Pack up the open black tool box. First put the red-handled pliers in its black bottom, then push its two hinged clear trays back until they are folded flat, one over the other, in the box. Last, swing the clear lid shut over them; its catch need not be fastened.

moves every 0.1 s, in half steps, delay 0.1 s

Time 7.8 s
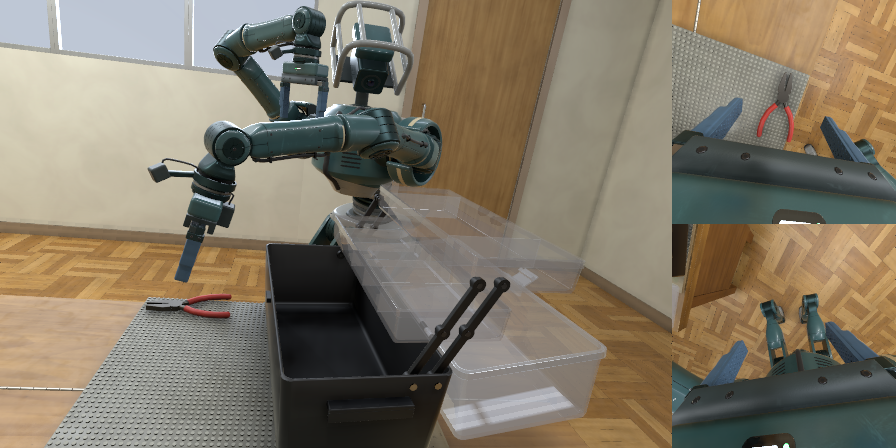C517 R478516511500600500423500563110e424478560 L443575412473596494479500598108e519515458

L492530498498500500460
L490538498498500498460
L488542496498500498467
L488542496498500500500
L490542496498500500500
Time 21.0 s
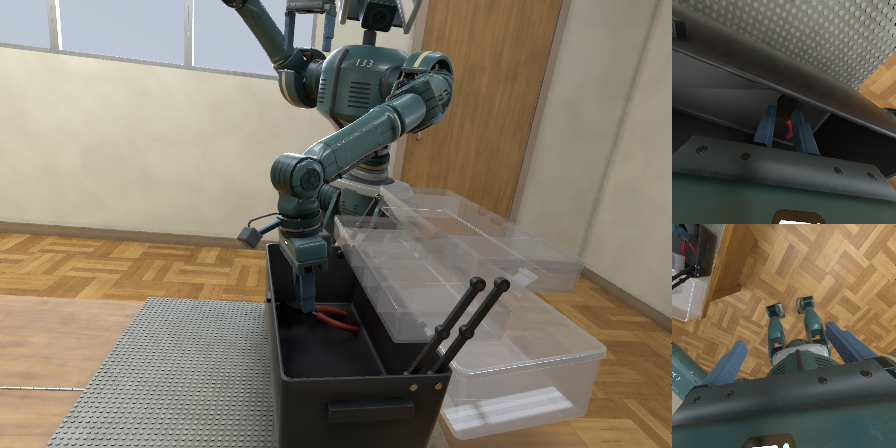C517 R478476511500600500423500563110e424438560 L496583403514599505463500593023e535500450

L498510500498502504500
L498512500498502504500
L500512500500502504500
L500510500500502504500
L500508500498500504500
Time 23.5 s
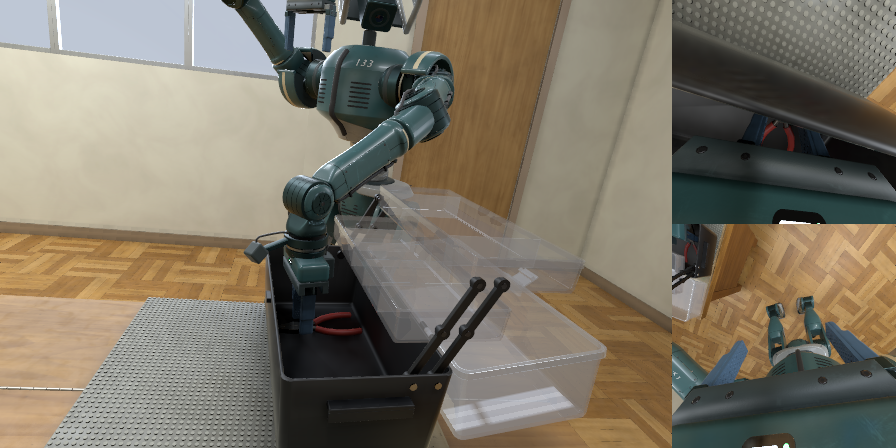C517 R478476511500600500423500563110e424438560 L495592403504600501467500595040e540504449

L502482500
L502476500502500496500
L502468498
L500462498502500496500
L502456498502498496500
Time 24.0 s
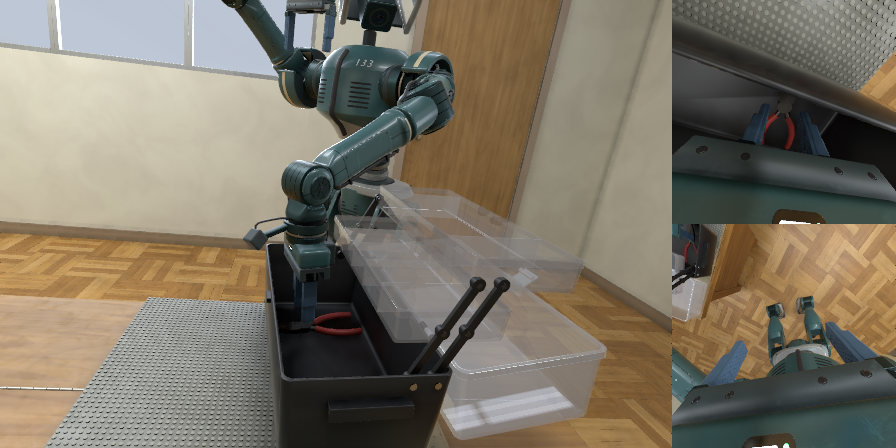C517 R478476511500600500423500563110e424438560 L495586402507600502467500595040e541500448

L500450500502498496500
L502444502502498496500
L500438502502496496500
L498434498502494498500e504460498
L498432496500492500500e504458498
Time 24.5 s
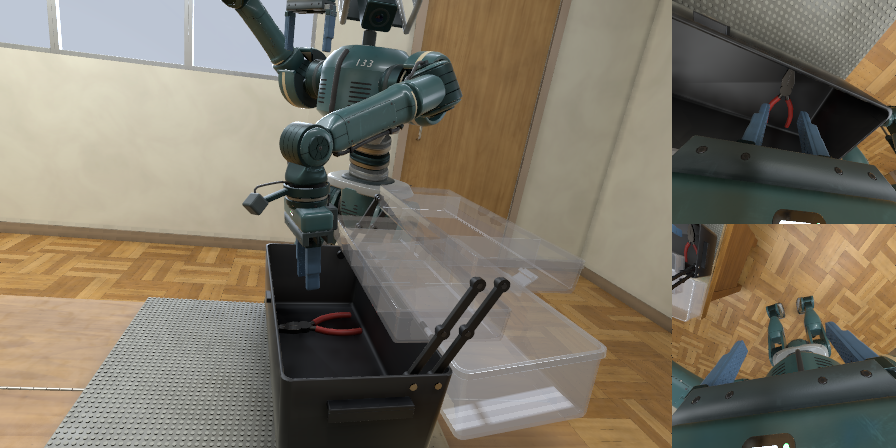C517 R478476511500600500423500563110e424438560 L496572402510599504465500594040e542492447

L500430496500490500500
L502428498500488502500
L502426498498486504500
L504432498498482504500
L504436496498480504500
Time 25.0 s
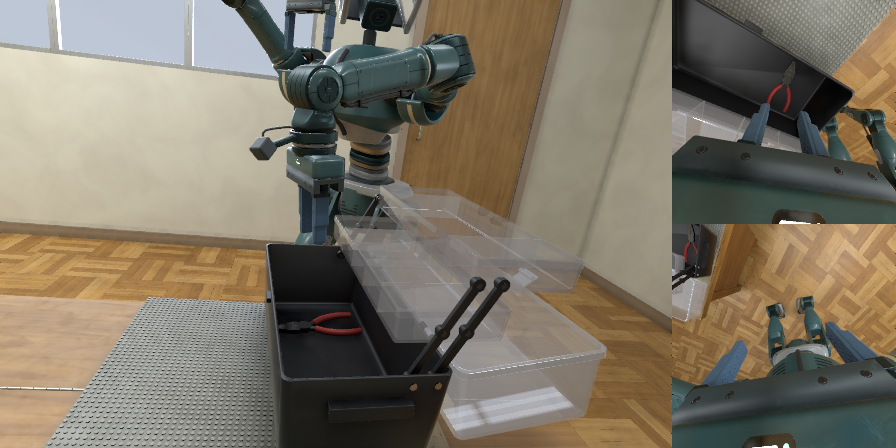C517 R478476511500600500423500563110e423438560 L496553402508600504456500590040e546481447

L510440494498480504500
L514442492496478506500
L520446494496474506500
L524450496496472506500
L526454500496472504500
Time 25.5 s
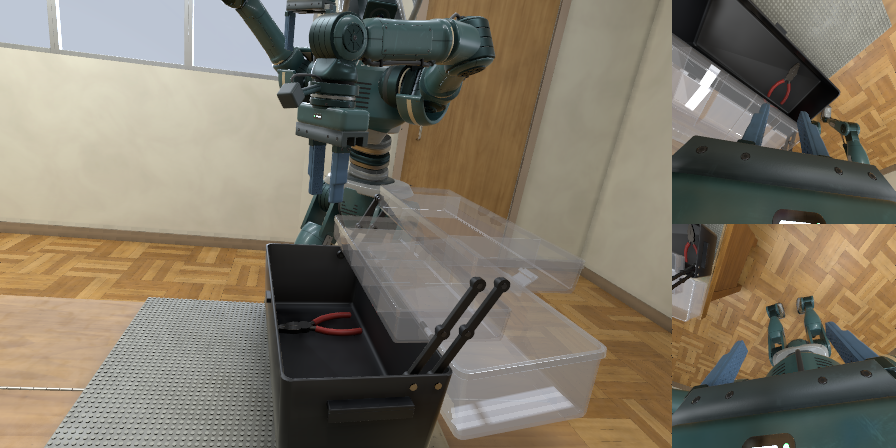C517 R478476511500600500423500563110e423438560 L499536400503600502438500578040e554473448

L530456502496470504500
L536462501494470504500
L540470501494470504500e550478511
L544476501494470504500
L546478501494470504500
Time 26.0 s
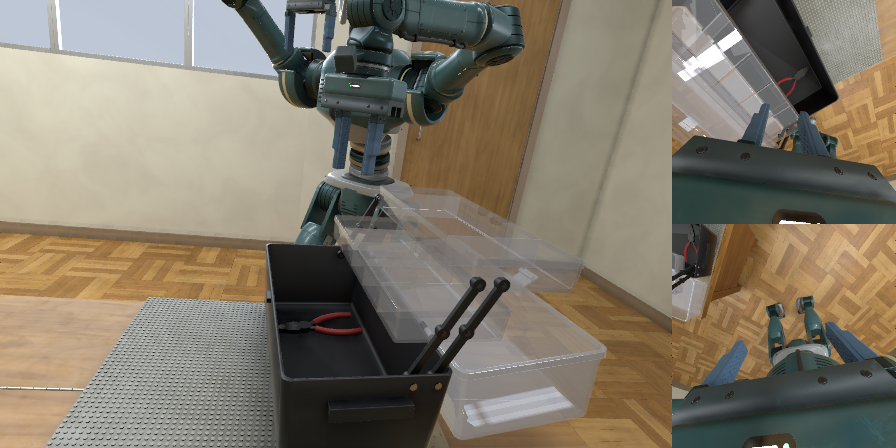C517 R478476511500600500423500563110e423438560 L509524400498600496417500556040e566466450

L548480501496470504500e556506509
L552484501496472502500e554512509
L554488501494472502500
L556488501494472502500
L558490501494472502500
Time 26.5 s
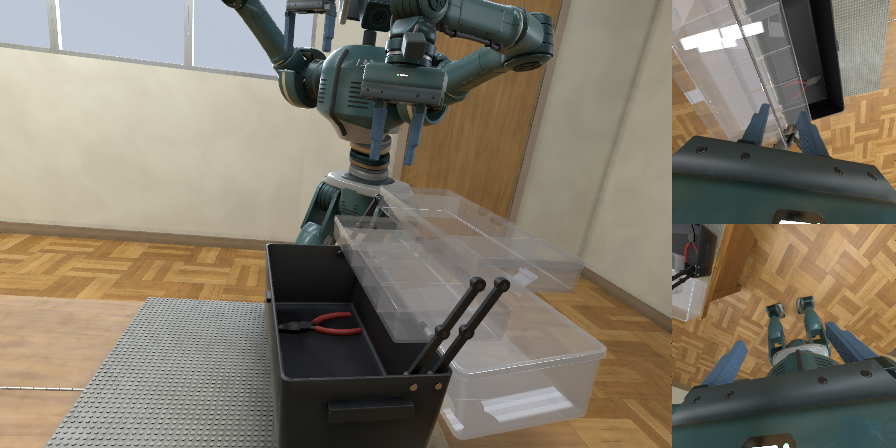C517 R478476511500600500423500563110e423438560 L523520401496599490405500531040e582467453

L558494501494474500500
L558498501494474500500
L558500501496476500500
L560504501496476500500e544530517
L560508503496476500500
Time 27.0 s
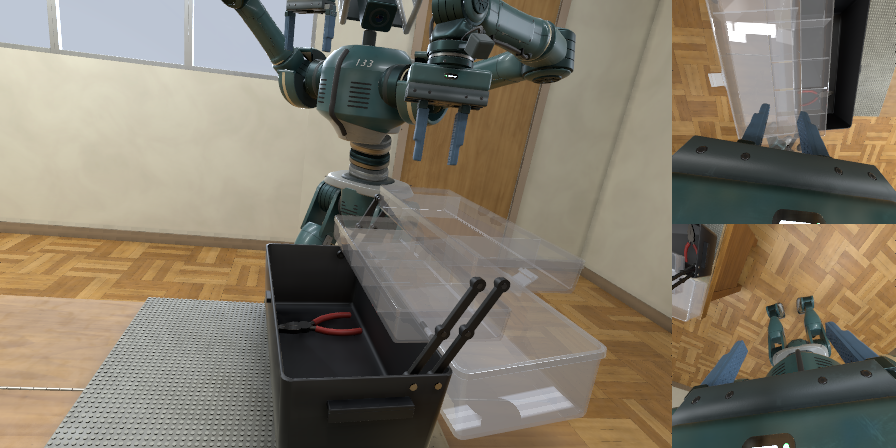C517 R478476511500600500423500563110e423438560 L539519401499599484400500507040e595471458

L556512505496478500500
L550512501496480498500
L546516499496484498500
L542518499498486500500
L538520501498488500500
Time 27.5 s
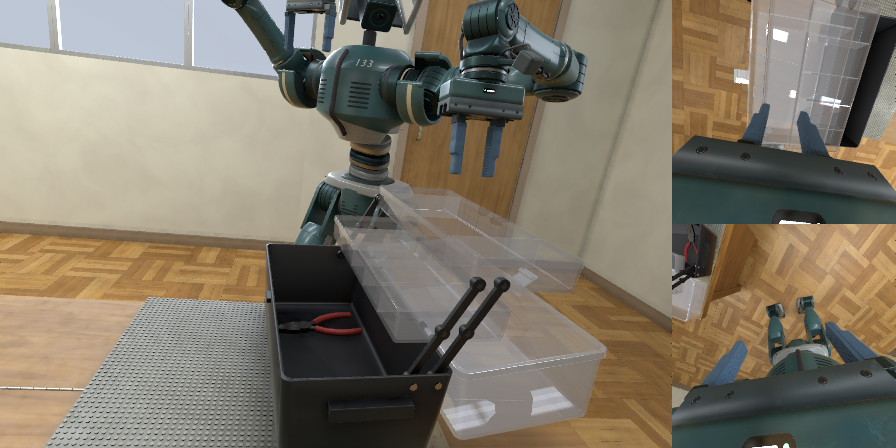C517 R478476511500600500423501563110e424438560 L553522401502598480401500488040e605478463

L532520501498490498500
L524518502500492498500
L518514500500494500500
L514512498500496500500
L510508498
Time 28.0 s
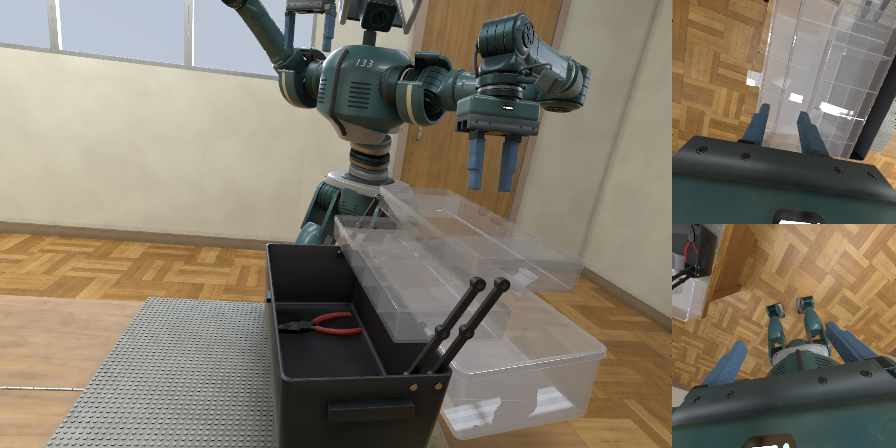C517 R478476511500600500423500563110e424438560 L560527402504598479402500480040e610483466

L506504498
hold
hold
L500502500500498500472
L500508500
L500514502500500500500
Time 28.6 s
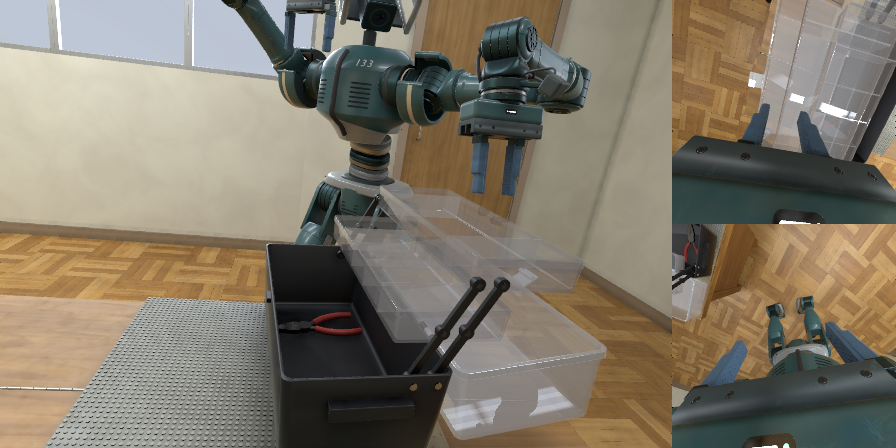C517 R478476511500600500423500563110e424438560 L561528401505598480402500479036e611484466

L500524502
L500532500
L500534500
L498530500
L498524500
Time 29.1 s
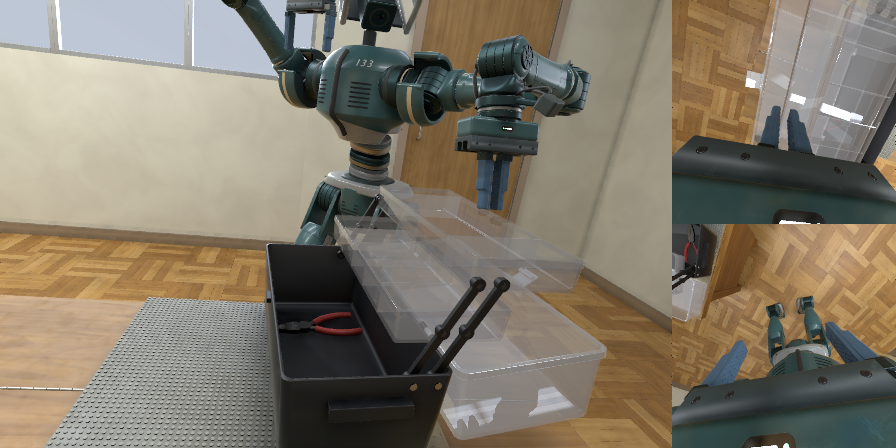C517 R478476511500600500423500563110e424438560 L561535401505598480402500479012e611485466

L500516500
L500508500
hold
L500500500
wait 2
L496498498
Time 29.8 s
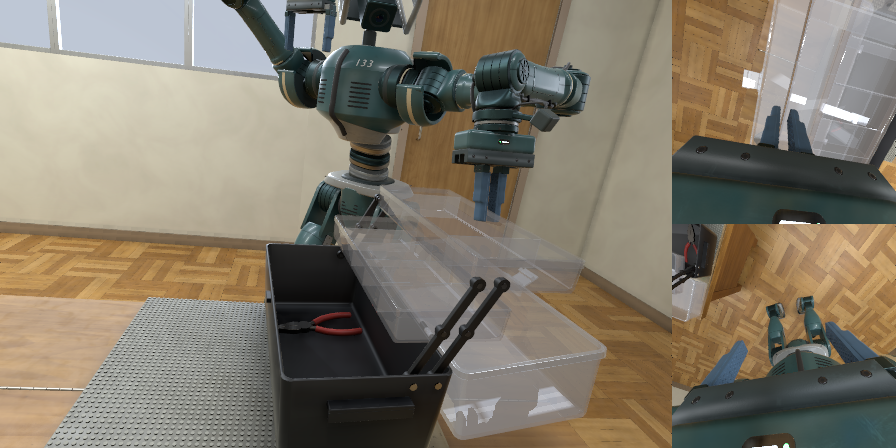C517 R478476511500600500423500563110e424438560 L561539401505598480402500479012e611485466

L492498498
L490496498
L488496498
L488494496
L488496496
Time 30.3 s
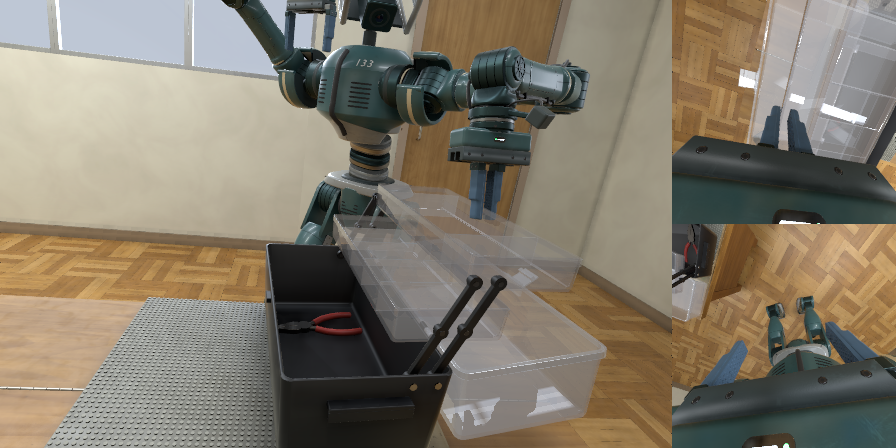C517 R478476511500600500423500563110e424438560 L559538401505598480402500479012e610484465

L488496496
L488498496
L488498498
L488500498
L488500498
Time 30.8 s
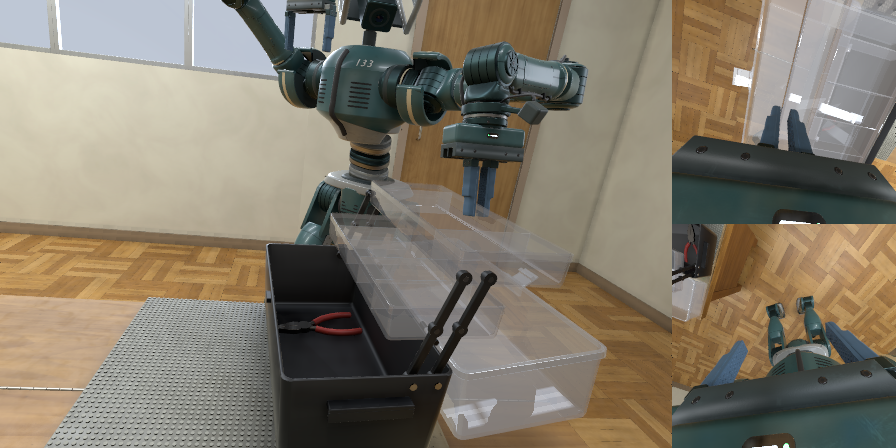C517 R478476511500600500423500563110e424438560 L556537400505598480402500479012e608483464

L490498496
L490498496
L490498496
L488498496
L488498498
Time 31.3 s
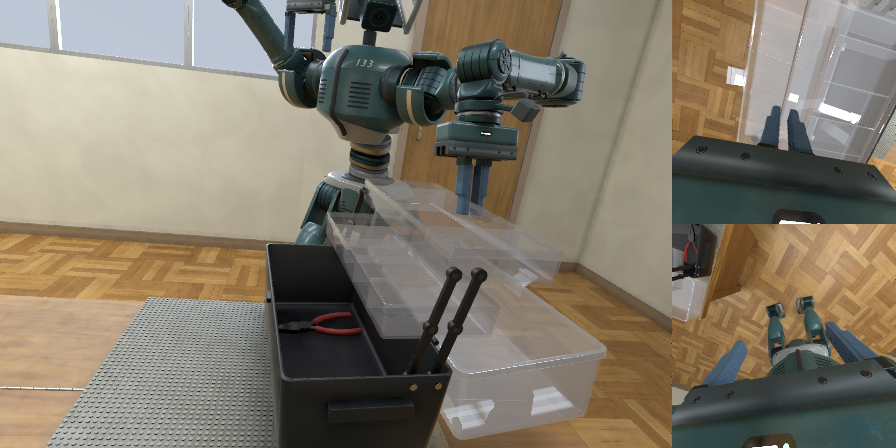C517 R478476511500600500423500563110e424438560 L553536399505598480402500479012e605481462

L490498498
L490498498
L488498498
L488498498
L490498498
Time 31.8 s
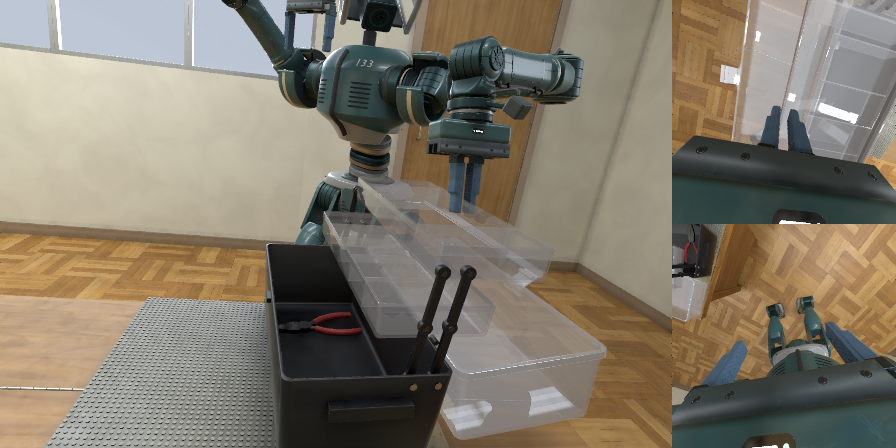C517 R478476511500600500423500563110e424438560 L550536399505598480402500479012e603480461

L490498498
L488500496
L488500496
L490500498
L490500498
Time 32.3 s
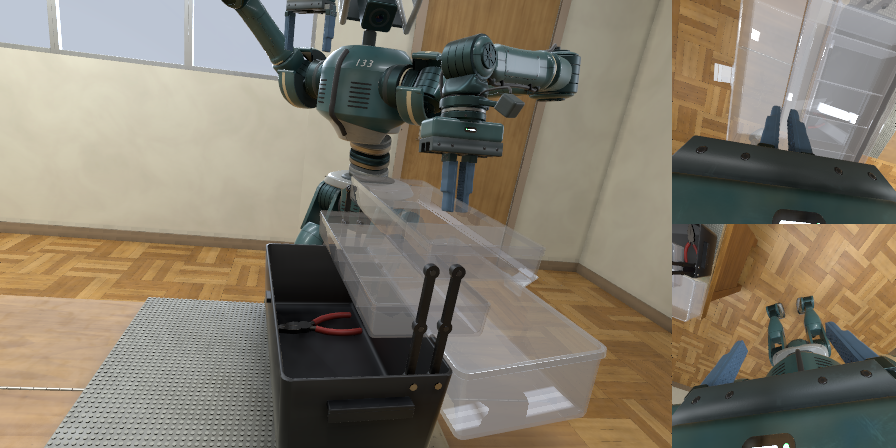C517 R478476511500600500423500563110e424438560 L547536398505598480402500479012e601479459

L488500498
L488500498
L488502498
L490502498
L488502498
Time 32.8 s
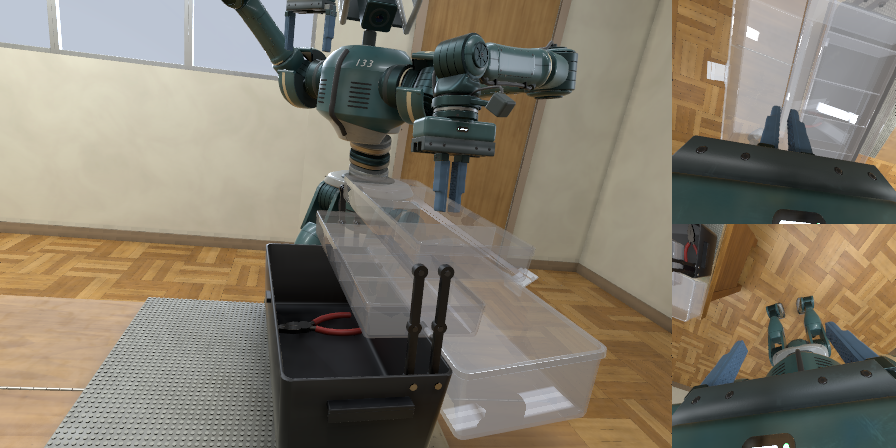C517 R478476511500600500423500563110e424438560 L544536398505598480402500479012e598478458

L488502496
L488502496
L490500498
L490500498
L490500498
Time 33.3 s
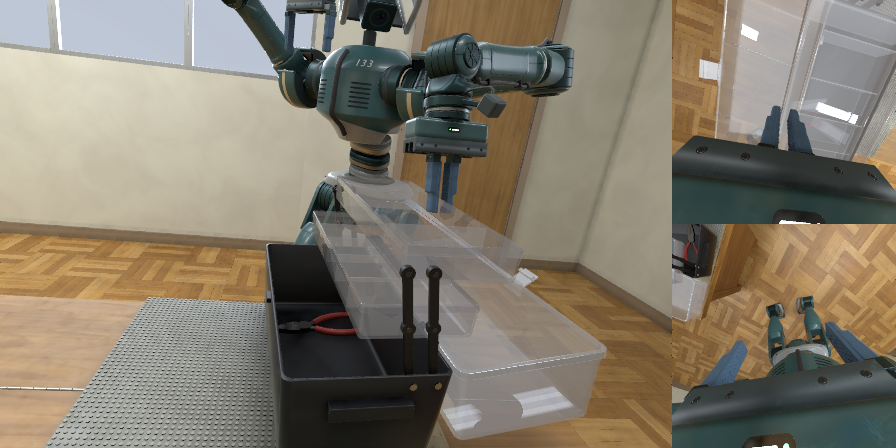C517 R478476511500600500423500563110e424438560 L541536397505598480402500479012e596477456

L490502498
L492502498
L496502498
hold
hold
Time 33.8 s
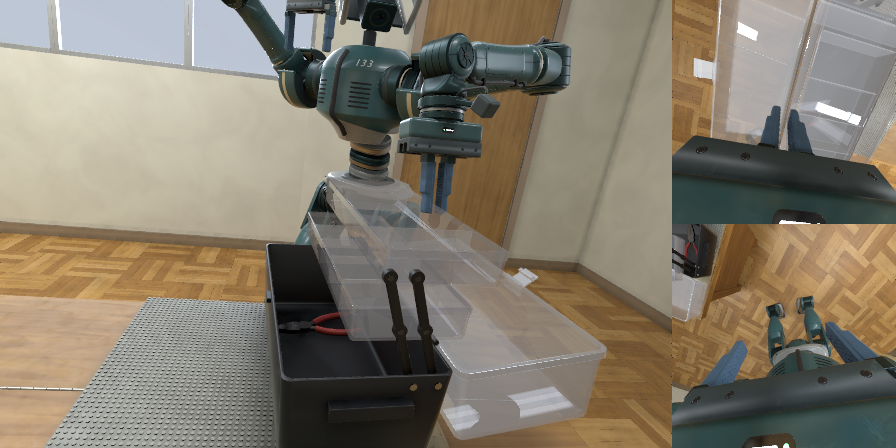C517 R478476511500600500423500563110e424438560 L539536396505598480402500479012e594477455

hold
L500500500
L496502500
L494504498
L490504498
L490504498
L490506498
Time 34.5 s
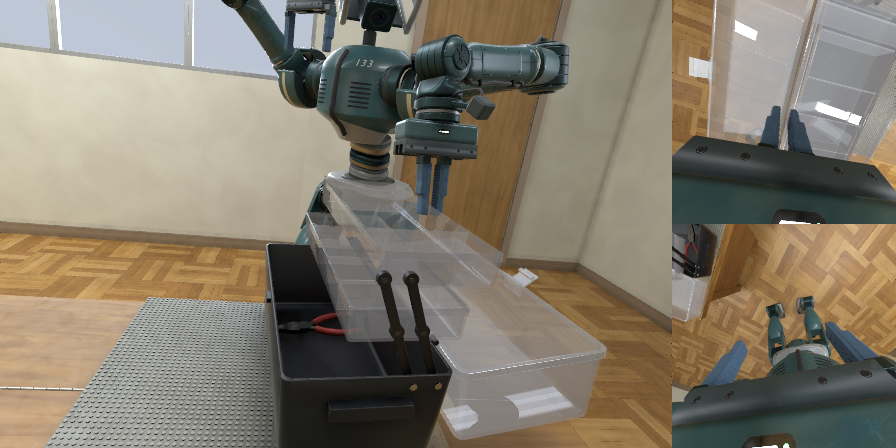C517 R478476511500600500423500563110e424438560 L537537396505598480402500479012e593477455

L490506496
L490506496
L490506498
L490504498
L490506498
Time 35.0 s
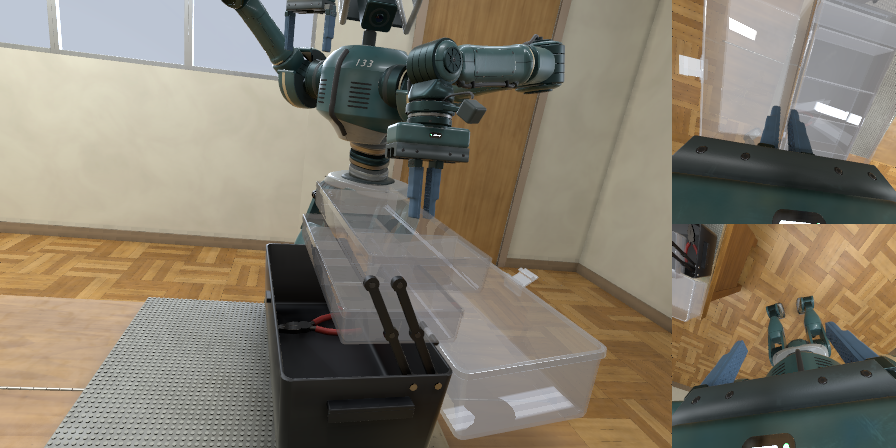C517 R478476511500600500423500563110e424438560 L534539395505598480402500479012e590477454

L490506496
L492506496
L492506498
L492506500
L492508500
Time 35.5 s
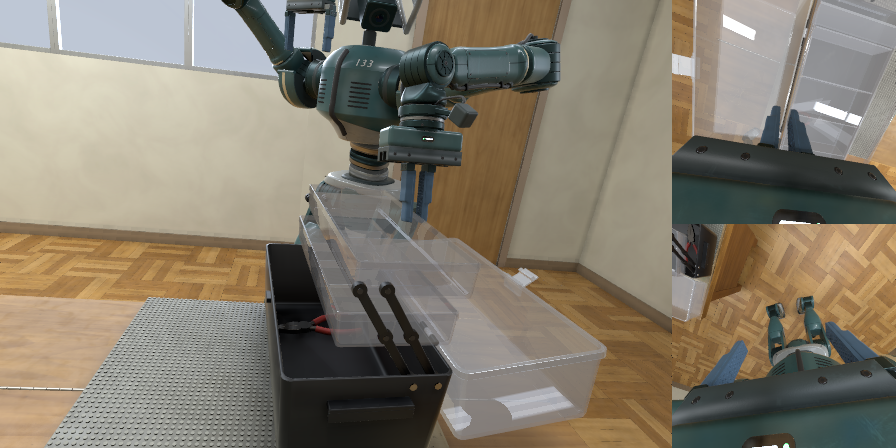C517 R478476511500600500423500563110e424438560 L532540395505598479402500479012e588477452

L492508498
L492506498
L492506498
L490506498
L490506498
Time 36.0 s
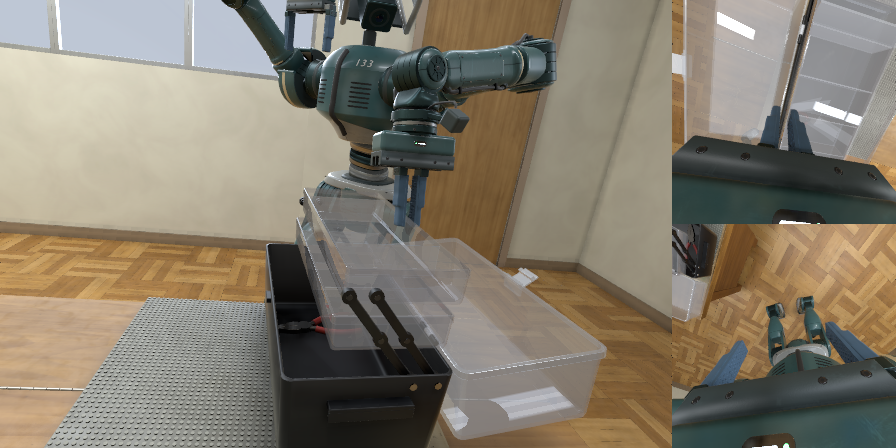C517 R478476511500600500423500563110e424438560 L529542394505598480402500479012e585477452

L490506498
L492506498
L494508498
L494508498
L492508498
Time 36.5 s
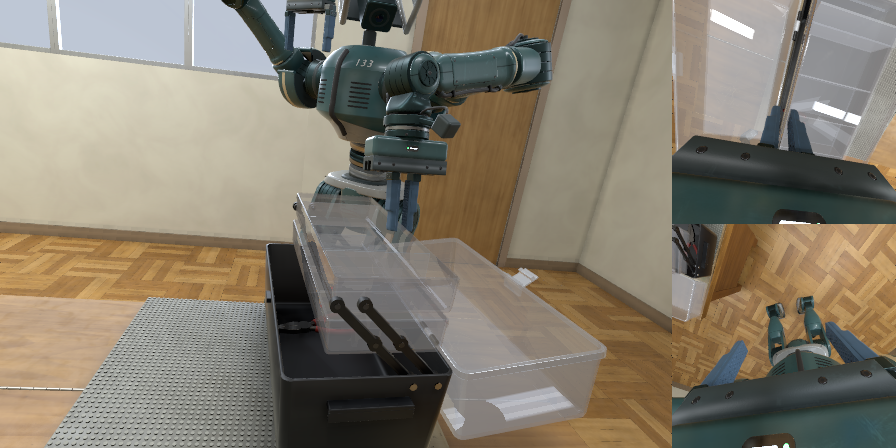C517 R478476511500600500423500563110e424438560 L527544394504598480402500479012e583477451

L492508498
L492508500
L492508500
L494508498
L494510498
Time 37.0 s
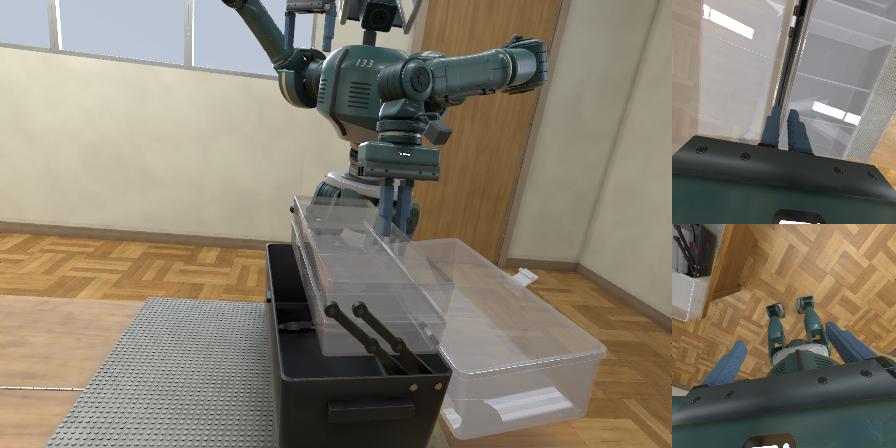C517 R478476511500600500423500563110e424438560 L525546394505598480402500479012e581478450

L494510498
L494508498
L494506498
L500500500
hold
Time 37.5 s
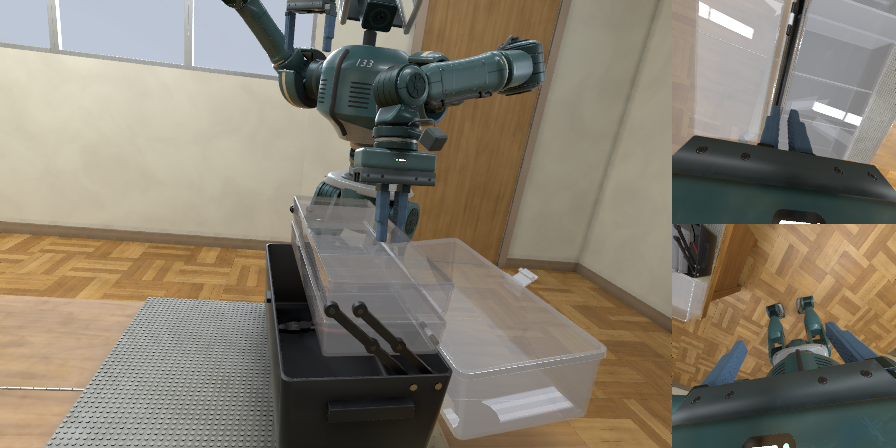C517 R478476511500600499423500563110e424438560 L524548393505598480402500479012e579478449

hold
hold
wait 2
L500494500500500500540
L500488500500500500540
L502480502500500500540
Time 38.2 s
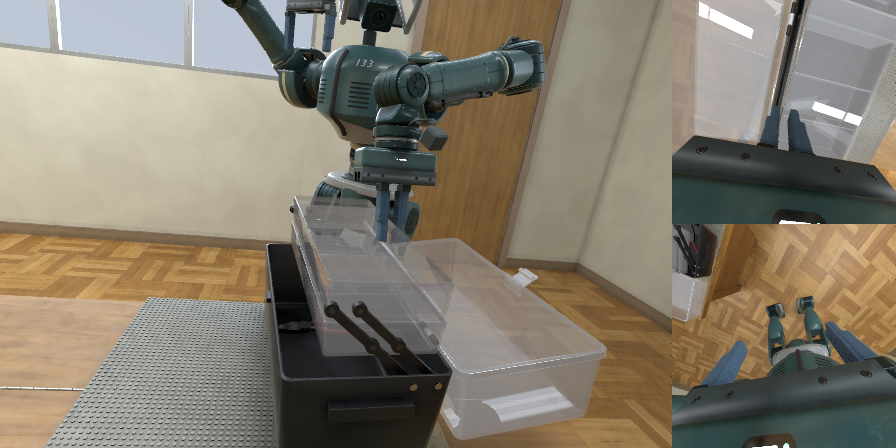C517 R478476511500600500423500563110e424438560 L524548393505598480402500479017e579478449

L504472502500500502540
L504464504500500502540
L506460506500500502540
L512458510500500504540
L520458514500502506540
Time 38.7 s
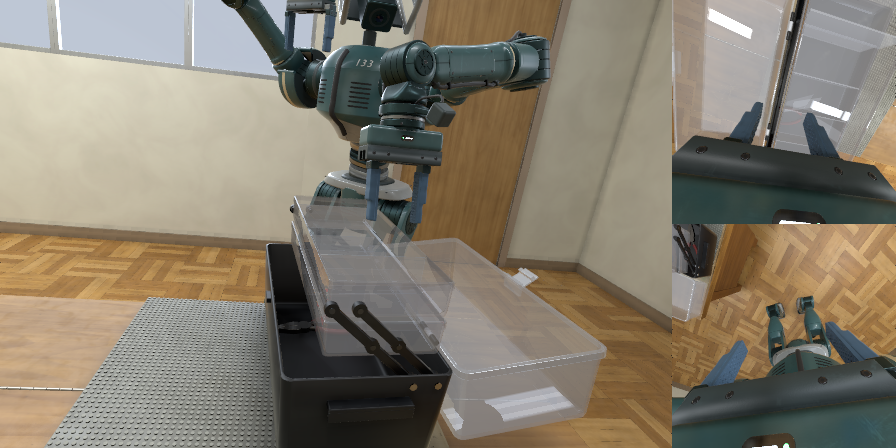C517 R478476511500600500423500563110e424438560 L525539394503598479402499479062e582476451

L530458518500502510539
L536460521500500512500
L546468525500500514500
L552476529500502518500
L555482531502502518500
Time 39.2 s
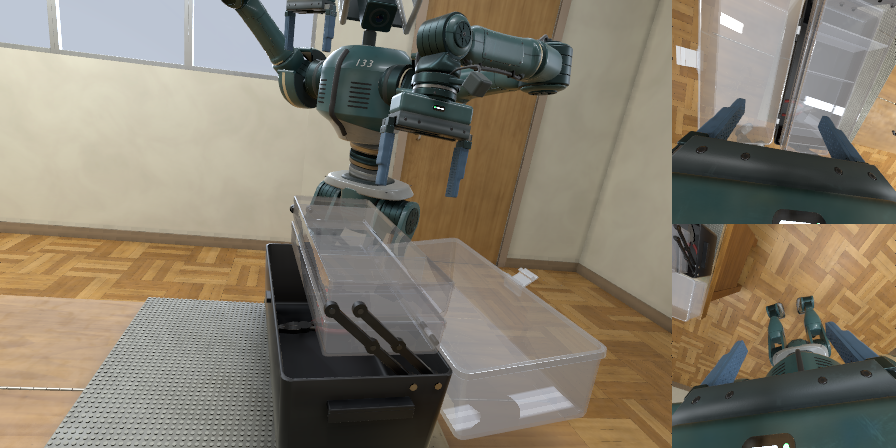C517 R478476511500600500423500563110e424438560 L533529399493598479403489480107e597477457

L553486531502502518500
L551492531500502520500
L551500533500502520500
L551504535500502520500
L549508535500502520500
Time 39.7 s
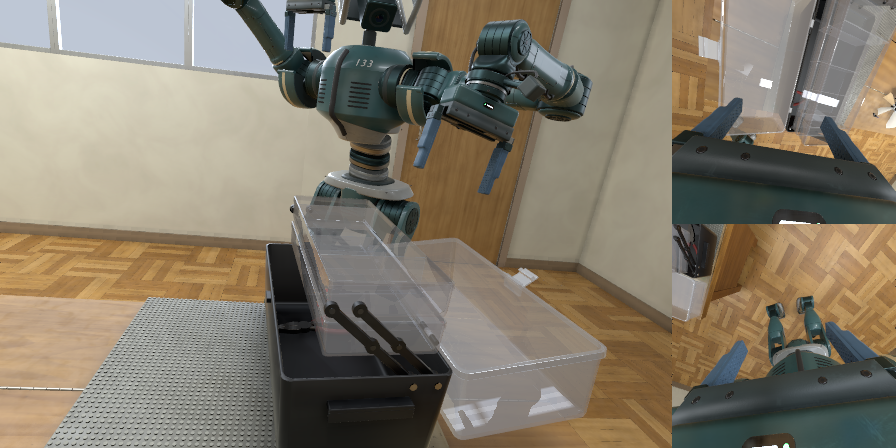C517 R478476511500600500423500563110e424438560 L548526408475595479406471482110e615488470

L547512535500502520500e539556559
L545516533502502520500
L543520535502504520500
L545524535500502520500
L541530533500502522500
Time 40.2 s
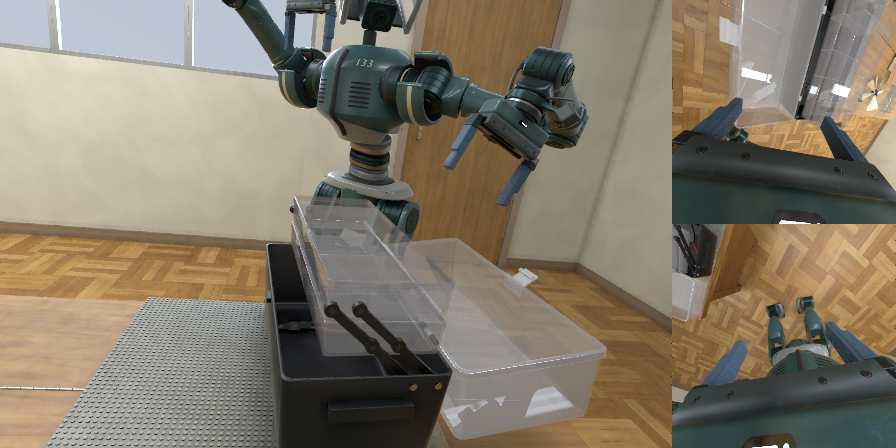C517 R478476511500600500423500563110e423438560 L561529418457588481413454484110e626503487

L537538531500502522500e511554564
L533544531500502520500
L526544530500502520500
L522548528500502520500
L520552526500502520500e495540548
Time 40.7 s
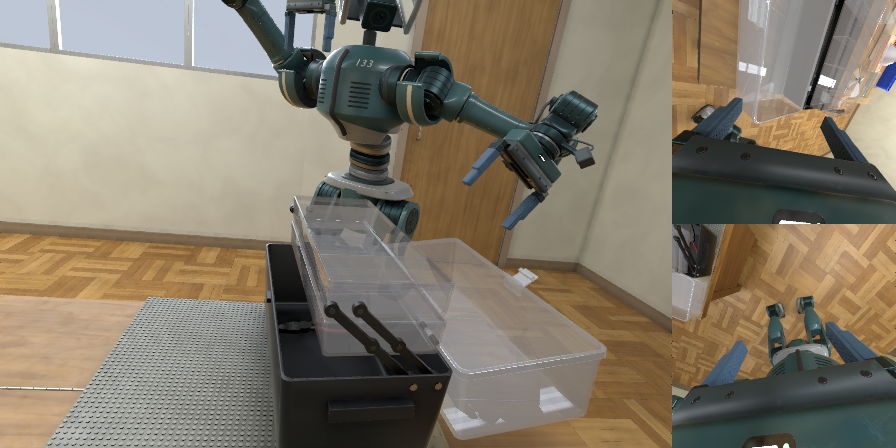C517 R478476511500600500423500563110e423438560 L570539426440577481424437486110e629516505

L516556524500502520500e491540544
L510556522500502518500e487538536
L504560520500502516500e490526528
L500560516500502514500e500506520
L496556510500502510500e504494510
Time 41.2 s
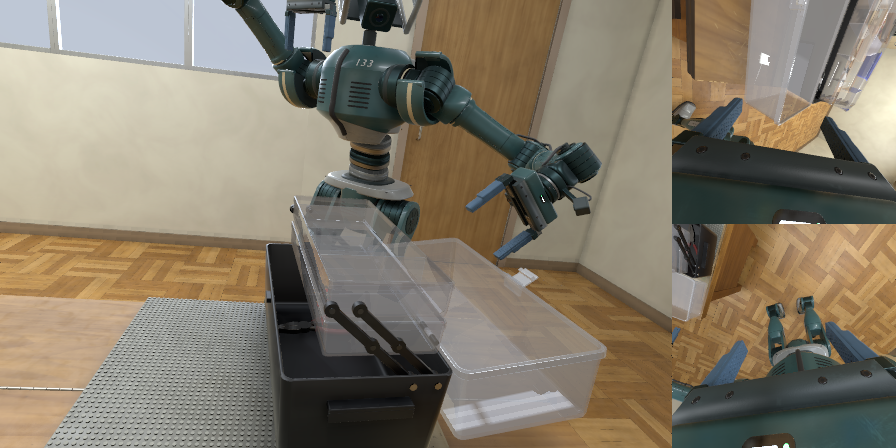C517 R478476511500600499423500563110e424438560 L574555433426565483436424487110e627526516

L490552506500500508500e504492502
L488546504500500506500
L488540502
L488532500500500502500
L488524500
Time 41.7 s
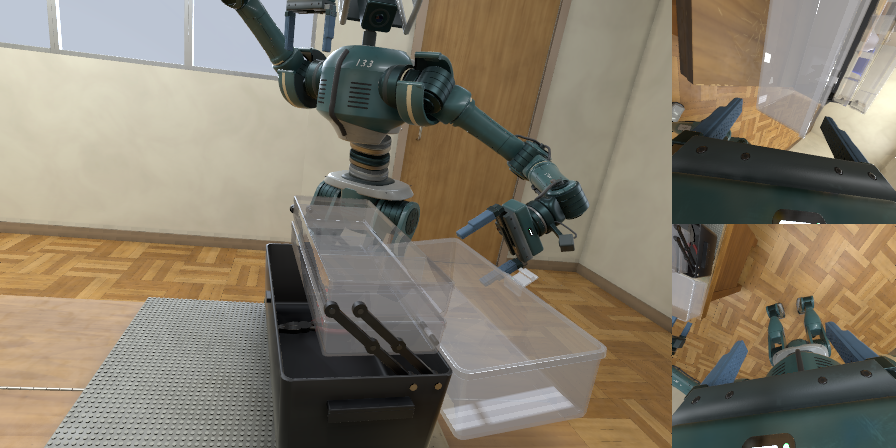C517 R478476511500600500423500563110e424438560 L571568435422560483442420488110e627526517

L492516500
L494510498
L498506498
L500502498
hold
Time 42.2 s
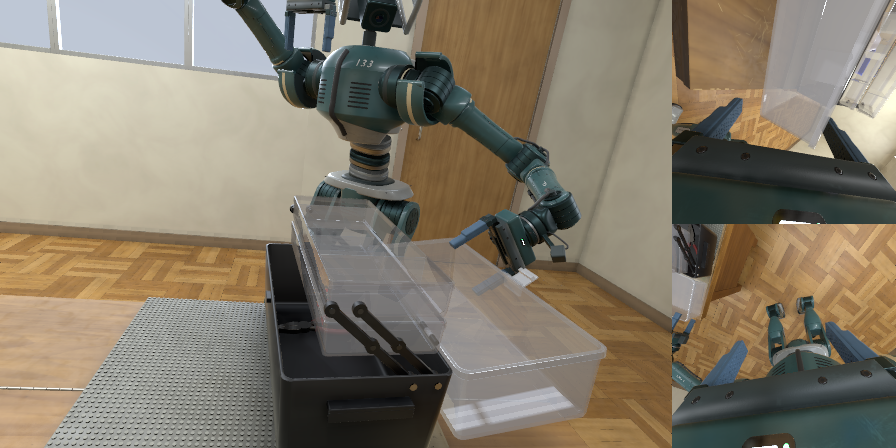C517 R478476511500600500423500563110e424438560 L569572434421559483442419488110e626527516

hold
L494502498
L486504496500500502500
L478508492
L472512490500500502500e490514488
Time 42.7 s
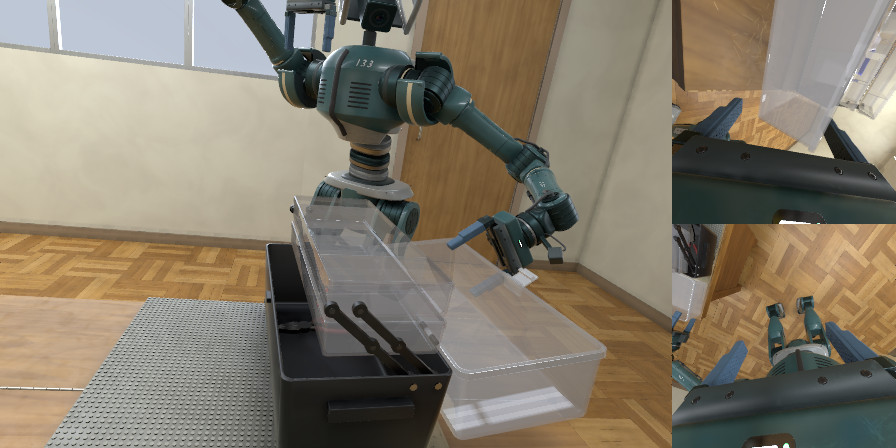C517 R478476511500600500423500563110e424438560 L568573434421559484442419488110e626528515

L468514491498500504500
L468512493498500504500
L472508494500500504500
L476504494500500504500
L484498496
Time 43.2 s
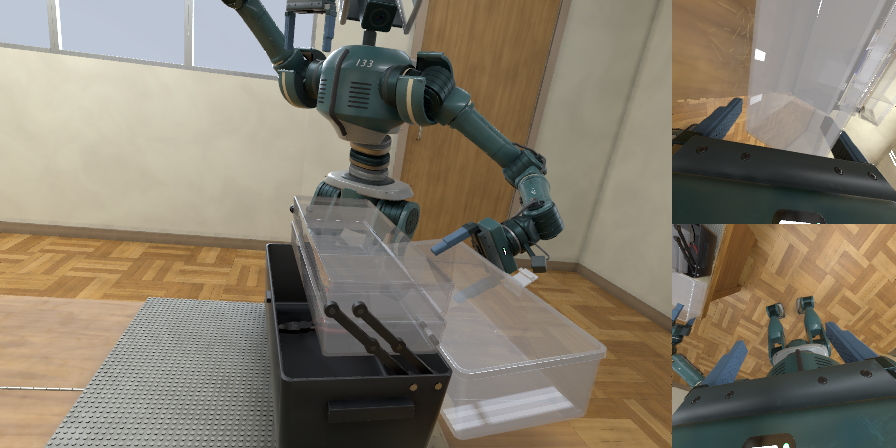C517 R478476511500600500423500563110e424438560 L559576431419556483445417488110e623531512

L490492496
L496492498
L502494500500500498500
L502488500500500496500
L502486500500500494500
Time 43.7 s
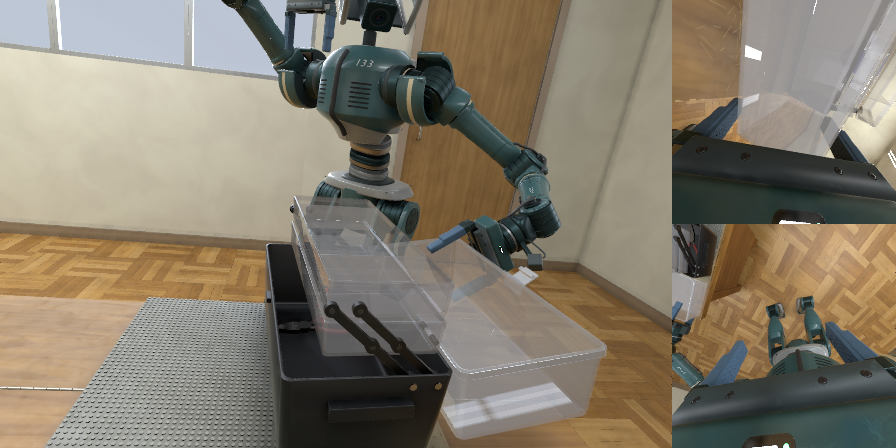C517 R478476511500600500423500563110e424438560 L557575431419556483445417488110e623531511

L500482500502500492500
L500478498502500490500
L500474496502500488500e510478492
L500470496502500488500
L500466498502498486500
